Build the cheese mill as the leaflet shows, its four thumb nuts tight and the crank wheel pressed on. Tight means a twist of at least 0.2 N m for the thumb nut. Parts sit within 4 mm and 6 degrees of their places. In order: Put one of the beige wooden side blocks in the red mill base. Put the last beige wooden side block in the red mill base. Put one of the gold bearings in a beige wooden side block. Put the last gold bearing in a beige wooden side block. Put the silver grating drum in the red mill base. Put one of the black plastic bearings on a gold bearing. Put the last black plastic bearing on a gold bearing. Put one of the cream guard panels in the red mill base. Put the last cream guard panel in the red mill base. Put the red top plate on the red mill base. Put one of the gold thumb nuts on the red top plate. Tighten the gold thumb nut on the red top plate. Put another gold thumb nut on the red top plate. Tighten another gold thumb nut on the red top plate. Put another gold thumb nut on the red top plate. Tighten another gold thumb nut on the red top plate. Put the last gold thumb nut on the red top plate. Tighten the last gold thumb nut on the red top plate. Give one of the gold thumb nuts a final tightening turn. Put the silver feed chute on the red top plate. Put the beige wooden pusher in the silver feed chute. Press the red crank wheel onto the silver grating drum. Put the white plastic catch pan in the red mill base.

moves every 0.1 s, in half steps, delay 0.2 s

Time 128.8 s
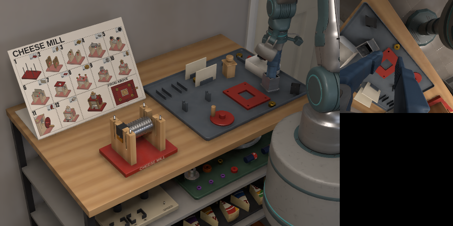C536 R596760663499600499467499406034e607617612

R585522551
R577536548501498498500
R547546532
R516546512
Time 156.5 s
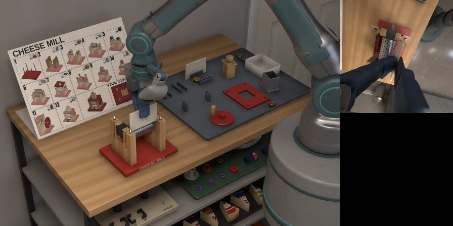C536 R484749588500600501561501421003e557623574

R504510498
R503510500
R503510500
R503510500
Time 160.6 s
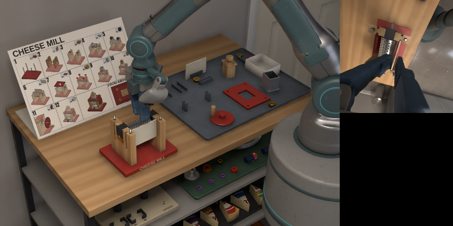C536 R485751587500600500561500421012e556624574

R542488553
R551486565
R556486571
R555488573
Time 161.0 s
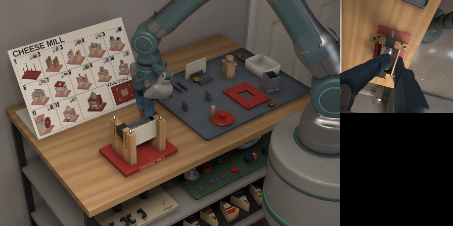C536 R491750595500600500561500421015e561621579

R547496577
R537504582
R531510587
R530510589501502498500
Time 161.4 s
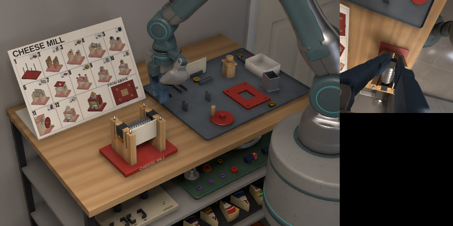C536 R501749611499600500561500421015e566620585

R531510587
R530508589
R529506587
R529506587
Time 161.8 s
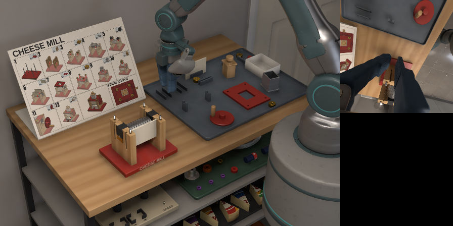C536 R506751630500600499561500421015e566622595

R529506587
R532508587
R533506588502502501500
R535506589
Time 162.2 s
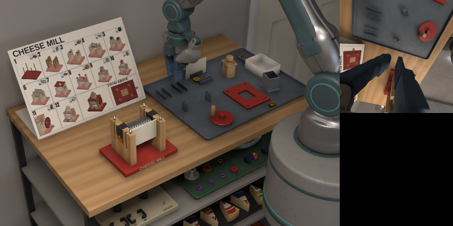C536 R512753648500600500561500421015e567626604

R532506590
R532508591
R530510590
R531510588
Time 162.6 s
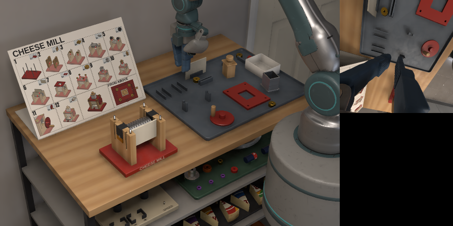C536 R518755667500600499560500420015e569631615

R531510588501502498500
R531510588
R529508589
R527510585
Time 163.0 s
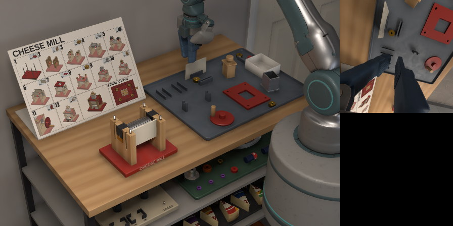C536 R524758686500600499559499420015e570638626

R523524577
R517542565
R510548537
R505544511
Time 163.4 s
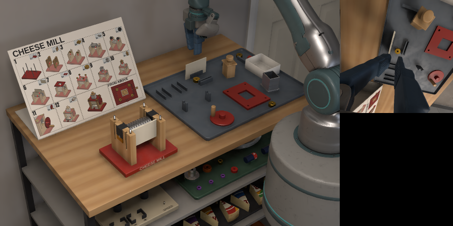C536 R529762704500600499559499420015e571649636

R500524497
hold
hold
hold
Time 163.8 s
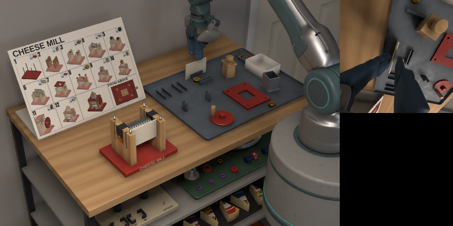C536 R530770707500600499559499420015e571652638

R501498498
hold
hold
R500498497
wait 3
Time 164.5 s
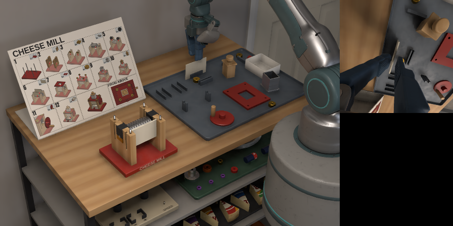C536 R530770707500600500559500420015e570652638

R500502497
R500508497
R500518497
R501526498
R501528498
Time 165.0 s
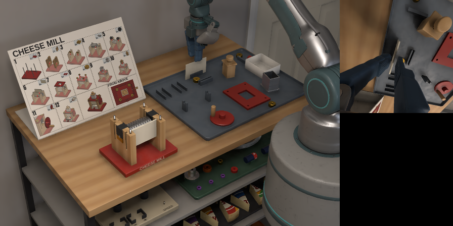C536 R530772707500600500559500420015e570654639

R501526498502500501500
R499518502
R499512502
R499504502
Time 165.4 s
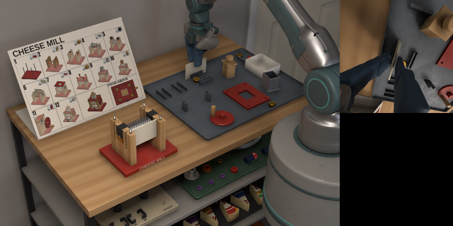C536 R530778707500600500559500420015e569657640

hold
R501498498
R501498498500500500493
hold
hold
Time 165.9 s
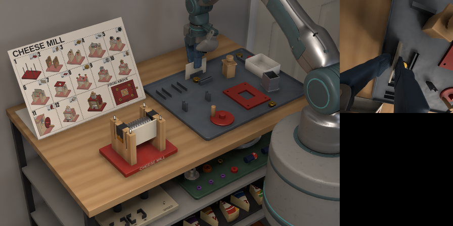C536 R529779708500600500559500420015e569658641

hold
hold
hold
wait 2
R501496498500500500494
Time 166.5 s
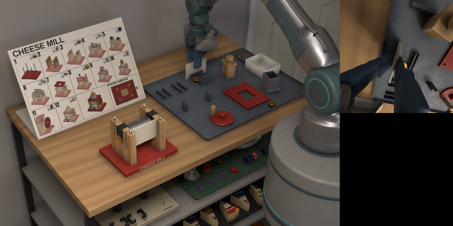C536 R529779708500600500559500420006e569658641

hold
hold
hold
hold
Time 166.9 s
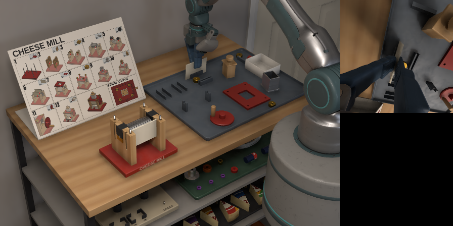C536 R529779708500600500559500420003e569658641

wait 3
R500478497
R500458497
R501432488
R504422478
R502416467
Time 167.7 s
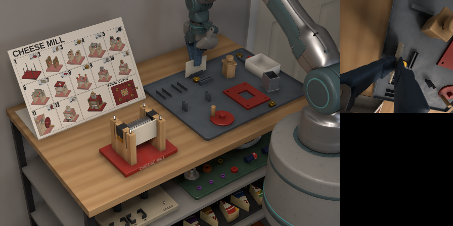C536 R529773707500600500559500420003e570653639

R501424456
R489444437
R480466420
R473478413
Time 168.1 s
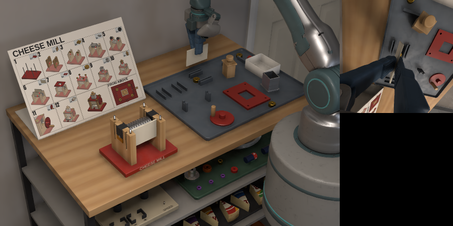C536 R529758700500600501559501419003e572641630

R473476413
R472474414
R472472414499498502500
R470474413
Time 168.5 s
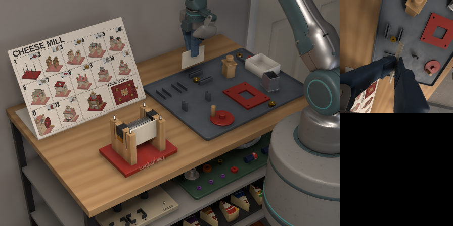C536 R524753682500600501559501420003e571632619

R470476413
R472478414498498499500
R474478415
R476476416
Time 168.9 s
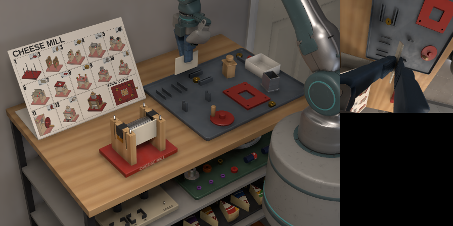C536 R517748665500600501560501420003e570626608

R477474415
R476474413
R473476414
R464480419
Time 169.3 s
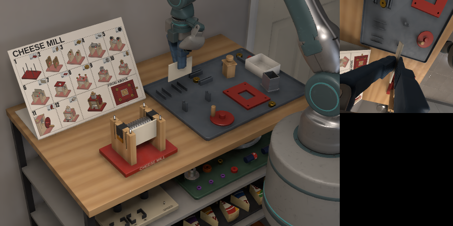C536 R512744647500600501561501420003e571621598

R456484426
R450490431
R445492433499498502500
R444494432
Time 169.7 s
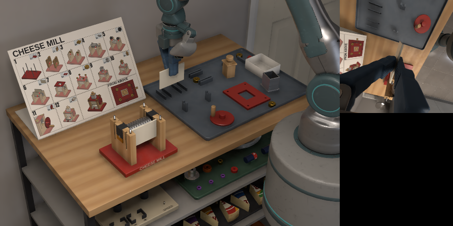C536 R503740631501600501561500420003e568619590

R441496432
R440498430
R439496429
R441496429
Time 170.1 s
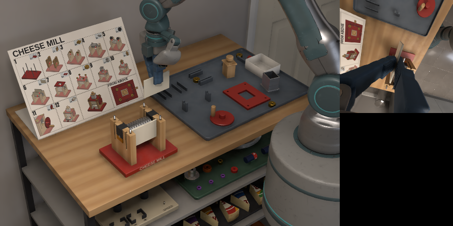C536 R491740617500600501561500421003e562622585

R445496434
R455506450
R467514467
R484512485
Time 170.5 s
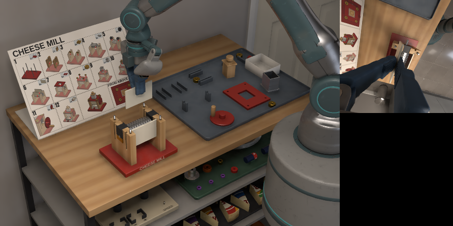C536 R478740603500600501561500421003e555625580

hold
hold
hold
hold
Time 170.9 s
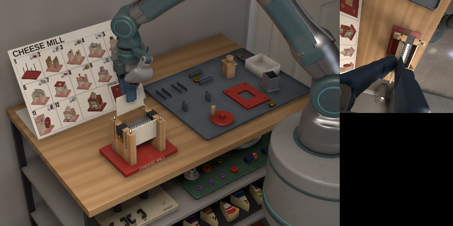C536 R475742600500600500561500421003e553627580

hold
hold
R504496501
hold
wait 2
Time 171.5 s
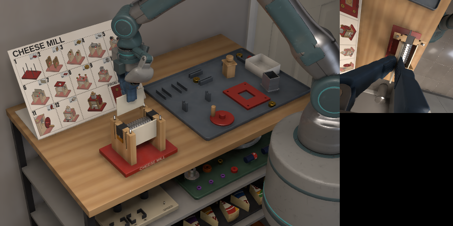C536 R475742600500600500561500421003e553627580

R503500500
R503502500
R503506500
R503508500
R502508501
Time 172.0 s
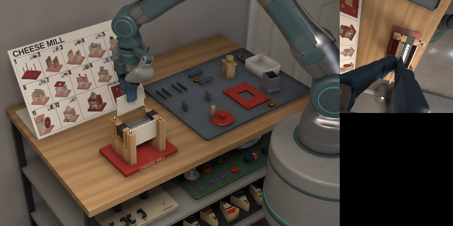C536 R475743600500600500561500421003e553627580

R502508501
R503506500
R504504498
hold
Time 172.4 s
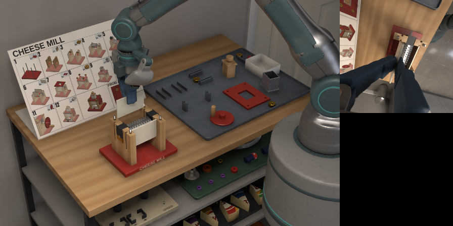C536 R475745600500600500561500421003e552628580

hold
hold
R506500499
R507504501
R507502501500502500500
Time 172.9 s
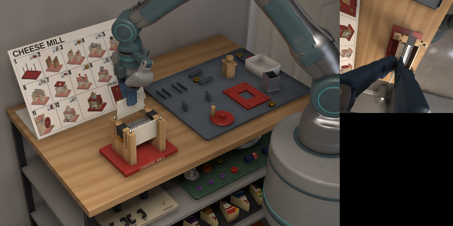C536 R475746600500600500561500421003e551628580

hold
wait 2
R503498500
R502500501
R502502501
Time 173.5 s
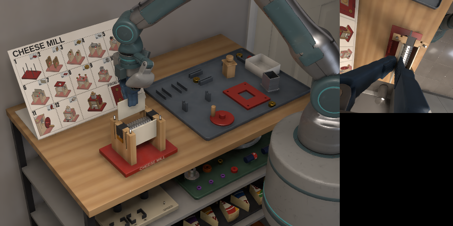C536 R475747600500600500561500420003e551628580

R501504498
R501506498
R503508500
R503508500
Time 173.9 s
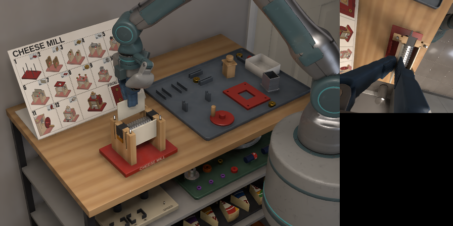C536 R475748600500600500561500421003e551629580

R503510500
R503510500
R503510500
R502508501
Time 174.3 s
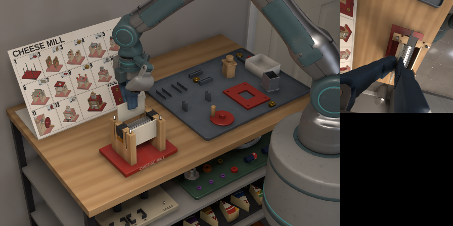C536 R475750600500600500561500421003e550630581

R502508501
R503508500
R503510500
R503510500
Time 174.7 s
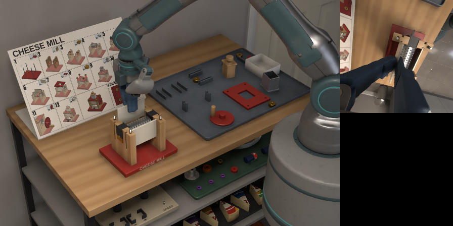C536 R475753600500600500561500421003e548631581

R503508500
R503508500
R503508500
R503508500
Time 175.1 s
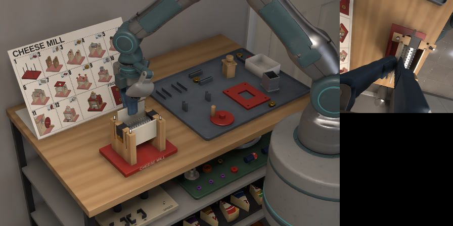C536 R475755600500600500561500421003e547632581

R503508500
R503508500
R504508498
R503506500
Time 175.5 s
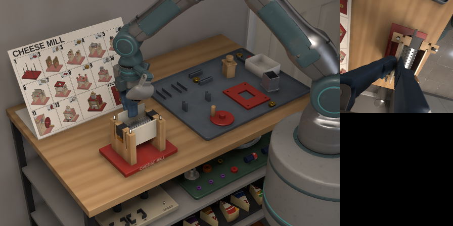C536 R475758600500600500561500421003e546633582

R503504500
R504502501
hold
R503500500
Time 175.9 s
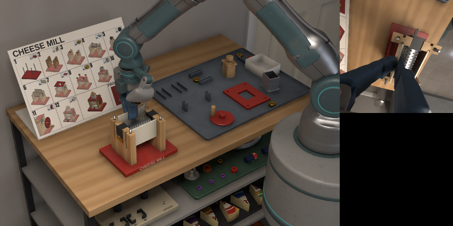C536 R475759600500600500561500421003e546633582

hold
hold
hold
R503496500500500500514
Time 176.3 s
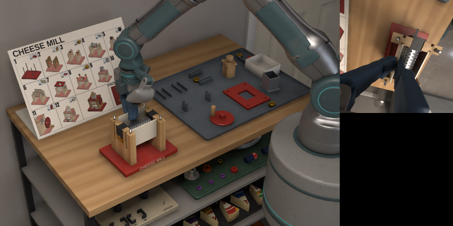C536 R475760600500600500561500421003e545634582

R503496500500500500506
hold
hold
hold
